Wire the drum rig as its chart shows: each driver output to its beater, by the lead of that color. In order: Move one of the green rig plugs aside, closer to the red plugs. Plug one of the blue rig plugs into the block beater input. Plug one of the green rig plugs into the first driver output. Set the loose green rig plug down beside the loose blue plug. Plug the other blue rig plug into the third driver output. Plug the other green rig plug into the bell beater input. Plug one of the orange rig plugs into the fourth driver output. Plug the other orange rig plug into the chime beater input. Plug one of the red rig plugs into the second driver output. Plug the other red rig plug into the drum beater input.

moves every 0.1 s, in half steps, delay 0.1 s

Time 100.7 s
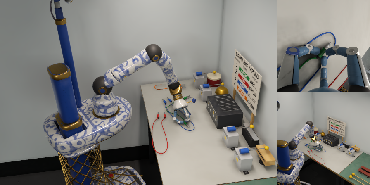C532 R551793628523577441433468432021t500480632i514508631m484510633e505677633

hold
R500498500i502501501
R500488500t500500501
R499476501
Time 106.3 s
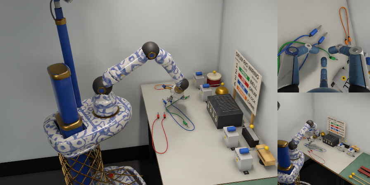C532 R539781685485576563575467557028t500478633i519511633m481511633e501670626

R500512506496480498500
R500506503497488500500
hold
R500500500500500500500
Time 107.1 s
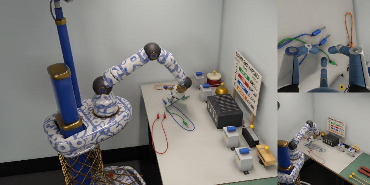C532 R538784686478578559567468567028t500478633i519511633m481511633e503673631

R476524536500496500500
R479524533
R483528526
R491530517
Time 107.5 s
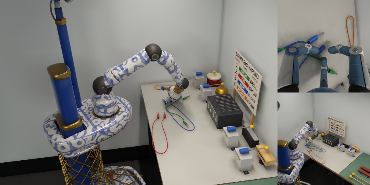C532 R534789693476578558565469569028t500478633i519511633m481511633e504676633

R495524507
R499518501
R500510500
R500508500
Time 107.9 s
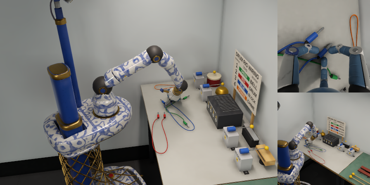C532 R533794695477578558565468569027t500478633i519511633m483512632e506679635

Rm497499501
R499506501501498501500
Rm496498502
hold
Rt500503500i498499500m499497501
R500506503t500505500i496498500m502497501
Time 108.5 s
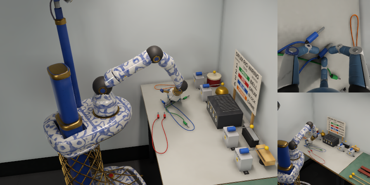C532 R533794695477578558565468569027t500478633i519511633m483512632e506680635

Rt500505500m502497501
R498506504t500504500i496497500m502497501
Rt500504500i496497500m503497501
Rt500500499i499499500m500498500
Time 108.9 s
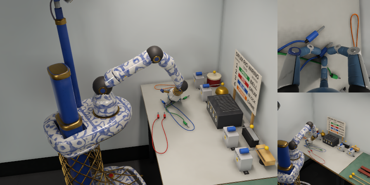C532 R534794694477578558565468569019t500483633i515509633m485510632e506680635

Rt500502498i496498497m503496498
Rt500504497i494497496m506494496
Rt500505498i493496496m506494496
hold
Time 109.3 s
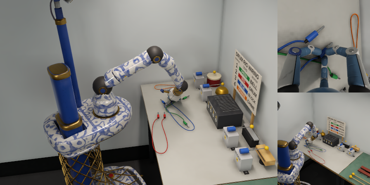C532 R534794695477578559565468569014t500485632i512507631m488510631e506680635

hold
R497496500t500506497i498499499m504493497
R499486499
R500474497
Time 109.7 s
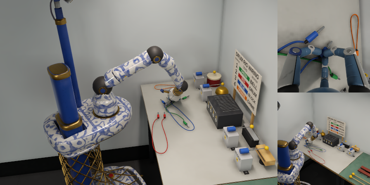C532 R533794695476578558565468569009t500485632i507504629m490510631e506680635

R503466494t500505497i500500501m503494497
R503462492t500504498i501501502m502495498e486474491
R503464492i502502503m501495499e488476489
R502476496t500503498i503502502m500496499
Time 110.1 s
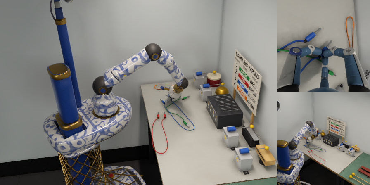C532 R534788694476577559565468569008t500485633i507504629m490510632e504676634

Rt500502499m500496499
R500500500i502501501m500496499
Ri502501501m500497499
Rt500501499
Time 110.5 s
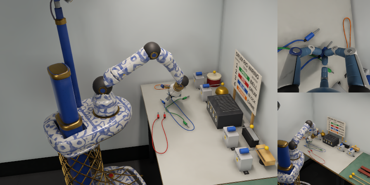C532 R534785693476577559565468569011t500485633i509506631m489510633e503674633

R502496496500502500500
R514484477500506500500
R529470452500510500500
R542460433500516500500t500502499i499499500m503498498
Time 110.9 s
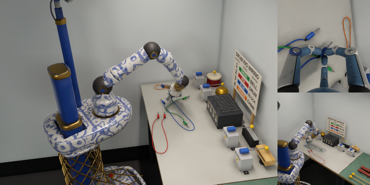C532 R535783691477577559566468568012t500485633i510506632m488509633e502673632

R548452422501520501500t500503499e484474455
R548450416501524501500e483474451
R548452416500526500500t500502499e480474454
R547454415500530500500m501497499
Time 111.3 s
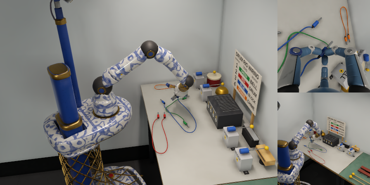C532 R543775678484577562574468559011t500486633i510506632m489510633e499667624

R544456412503532500500i501501500
R543456407503534500500t500501499m500497499
R539458408500536500500
R536464411500538500500
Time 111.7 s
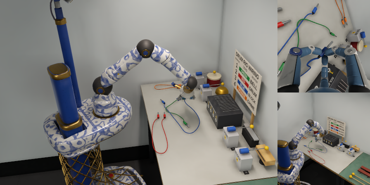C532 R555764656500576565586468538011t500486633i510506631m489510633e494662616

R531470412501538499500e475482466
R527476411501538499500e475484466
R521480410500538500500e477484472
R518484413500538500500e479486476
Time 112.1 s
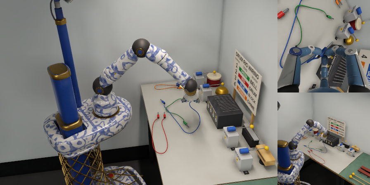C532 R562757637518576563594467513012t500485633i511506632m488509633e489658609

R516490413500540500500m502498499
R511496411500538500500
R510500410499538499500
R507504407500538497500
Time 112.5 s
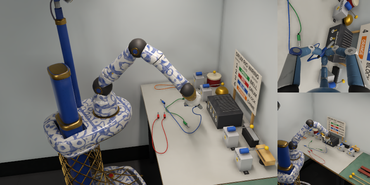C532 R565755621533576557594468489012t500485633i511506632m488509633e485656605

R503508405501540499500
R501514402500538500500
R498518399499538499500m501498498e492506467
R498522397499538499500e492510461
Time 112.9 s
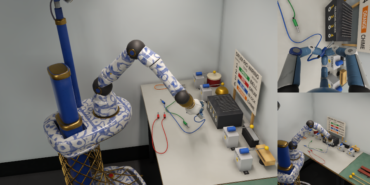C532 R567757598549575544586467461012t500485633i511506632m489509633e483656600

R497524395500538500500m500498499
R499528398500536500500m501498499
R501530397499536499500t500502499i499499500m502497499
R507534397499534499500m503497498
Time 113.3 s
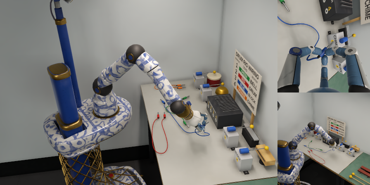C532 R567762575559575530572467439012t500485633i511506632m488509633e483659592

R515536400499534499500
R532538407499534499500m502498498
R547538415499534499500m501498499e527552470
R561534434499530499500i501501500
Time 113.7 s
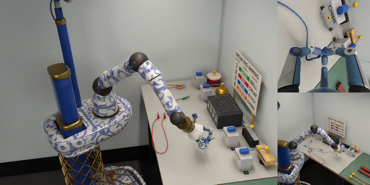C532 R570769553565574515555467423011t500485633i510506632m489509633e486667585

R566528451497524497500m500498499
R558520469497518497500t500501499
R542512481497512497500
R525504491499506499500
